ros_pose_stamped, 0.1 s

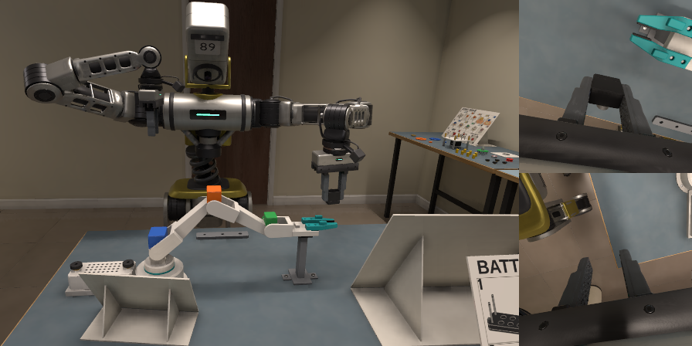R 208 -161 327, 0 0 -100, 100 -6 0, 35. L 438 328 201, -5 6 -100, 6 -100 -6, 33. Base. Camera 1268 3 513, -95 14 -28, 14 99 4
right_pose: {position: {x: 0.2081, y: -0.1614, z: 0.3269}, orientation: {x: 0.729, y: 0.685, z: 0.000, w: 0.002}}
right_gripper: {position: 0.0350}
left_pose: {position: {x: 0.4380, y: 0.3280, z: 0.2013}, orientation: {x: -0.999, y: -0.032, z: 0.023, w: 0.029}}
left_gripper: {position: 0.0333}
base: {forward: 0.0000, left: 0.0000, turn_left: 0.000}

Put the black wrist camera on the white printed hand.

right_pose: {position: {x: 0.2081, y: -0.1613, z: 0.3270}, orientation: {x: 0.729, y: 0.685, z: 0.000, w: 0.002}}
left_pose: {position: {x: 0.4593, y: 0.2878, z: 0.2167}, orientation: {x: -0.984, y: 0.176, z: 0.016, w: 0.032}}
left_gripper: {position: 0.0006}
